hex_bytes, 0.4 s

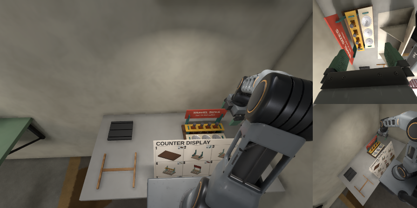R 366 536 424, -1 100 5, 6 5 -100, 94. Base. Camera 1620, 0 73 68, 100 0 0

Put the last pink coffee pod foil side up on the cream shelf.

done
